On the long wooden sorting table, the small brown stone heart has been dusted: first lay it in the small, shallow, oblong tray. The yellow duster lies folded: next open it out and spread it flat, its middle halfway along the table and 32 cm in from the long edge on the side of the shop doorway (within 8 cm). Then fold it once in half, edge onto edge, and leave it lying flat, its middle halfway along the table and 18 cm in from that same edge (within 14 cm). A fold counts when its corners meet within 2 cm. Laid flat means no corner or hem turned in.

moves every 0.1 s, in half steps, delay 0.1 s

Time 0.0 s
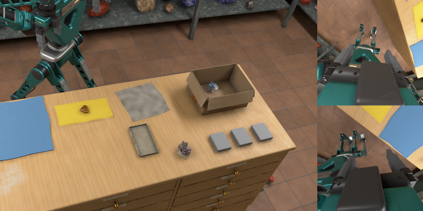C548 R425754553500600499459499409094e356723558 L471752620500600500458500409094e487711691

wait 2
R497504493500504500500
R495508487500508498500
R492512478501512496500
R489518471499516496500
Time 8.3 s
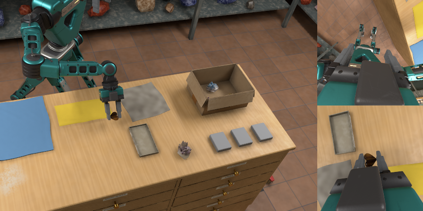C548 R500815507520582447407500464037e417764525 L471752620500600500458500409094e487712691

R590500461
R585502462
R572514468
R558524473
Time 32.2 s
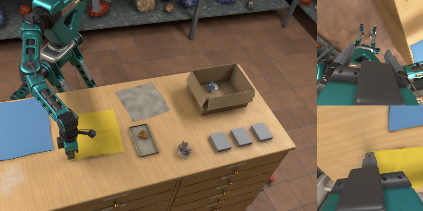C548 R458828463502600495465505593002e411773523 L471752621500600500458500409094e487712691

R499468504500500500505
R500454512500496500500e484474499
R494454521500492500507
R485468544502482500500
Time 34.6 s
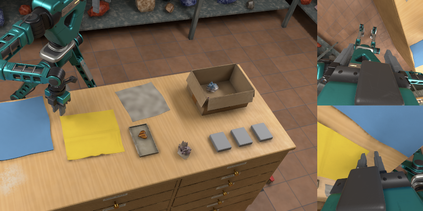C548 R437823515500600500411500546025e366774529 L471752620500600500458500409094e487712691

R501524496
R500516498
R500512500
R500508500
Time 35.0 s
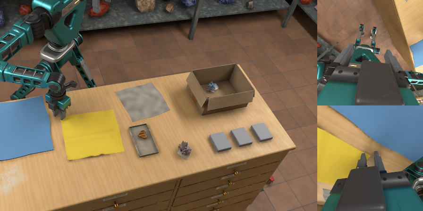C548 R438828514500600500411500546025e365774529 L471752620500600500458500409094e487712691

R500506500502500500493
R502506498
R507506497500500500486
R507506497
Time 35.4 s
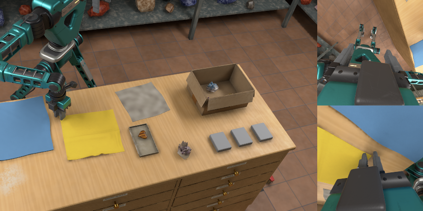C548 R438828514501600500411501546018e366774529 L471752621500600500458500409094e487712691

R505506497502500502495
R507506495502500502495
R505506497
R505506497
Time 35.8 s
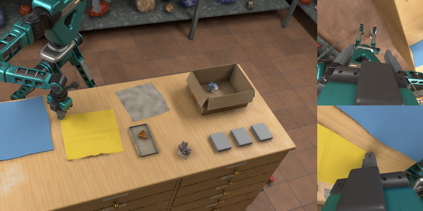C548 R440828513500600500411500546002e367774528 L471752621500600500458500409094e487712691

hold
R502496498
R502486498
R504478499
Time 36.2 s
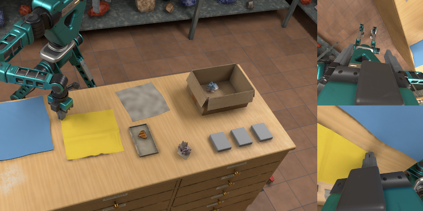C548 R440828513500600500411500546002e368774528 L471752620500600500458500409094e487712691

R504476499
R502486498
R500496498
hold
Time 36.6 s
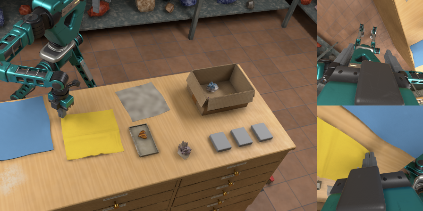C548 R441824512500600500411500546002e369774527 L471752620500600500458500409094e487712691

hold
R505486495500508500500
R513472488500516500500
R518466483500522500500
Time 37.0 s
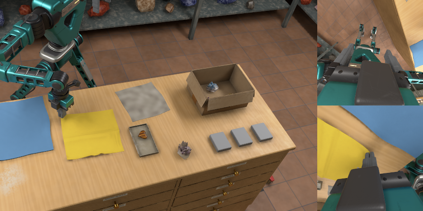C548 R441823512500600500412500548002e370773527 L471752620500600500458500409094e487712691

R523462478500526500500
R527462469500532500500
R530462461498536500500
R531466457498536500500e545482491
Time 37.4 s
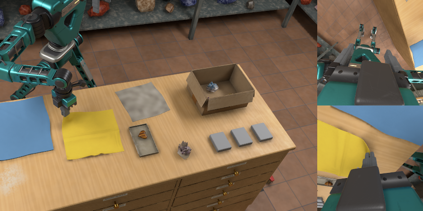C548 R446814507500600501424500565002e376772525 L471752620500600500458500409094e487712691

R530472455500536500500
R524480454500536500500
R517488455500536502500
R514494452498536502500
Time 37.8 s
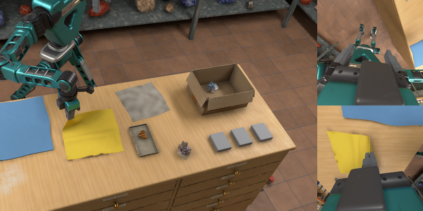C548 R453808497501600501445500583002e386769523 L471752620500600500458500409094e487712691

R512498451498536500500
R510506451500536500500
R508512451500536500500
R504518450498536500500
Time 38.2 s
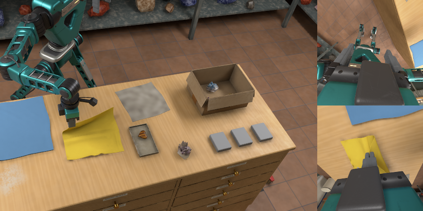C548 R456808486500600501470499595002e393768522 L471752620500600500458500409094e487712691

R502524449498536500500
R502528449500536500500
R504530452498536500500
R501530455493534496500
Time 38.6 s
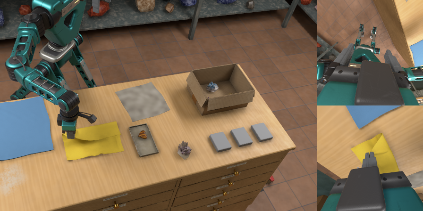C548 R456813475500600501498499600002e401768522 L471752620500600500458500409094e487712691

R500530457487530493500
R499530463487528493500
R500526471489524494500
R500522478489520494500
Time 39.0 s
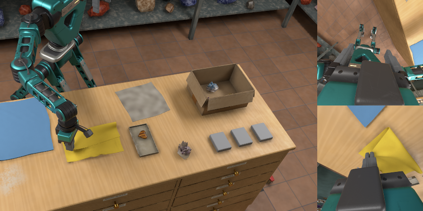C548 R457820466503600494522506597002e404770522 L471752620500600500458500409094e487712691

R499516484491514494500
R500508490496508497500
hold
R502500500
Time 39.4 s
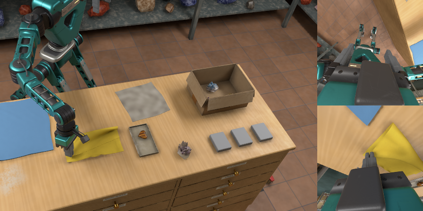C548 R457823462506599488533510594002e403772522 L471752620500600500458500409094e487712691

hold
hold
hold
R500508492496500499500
R499516484492500498500
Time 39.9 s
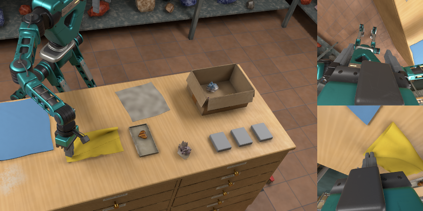C548 R457823462506599488533510594002e403772522 L471752620500600500458500409094e487712691

R497518483492500498500
R497514483495500497512
R497508485496500497500
R496500487498500500523
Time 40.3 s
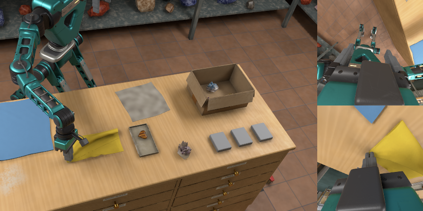C548 R456827459507598483533514593003e402773522 L471752620500600500458500409094e487712691

R494494489
R496488491
R497472493
R502460500500498500500
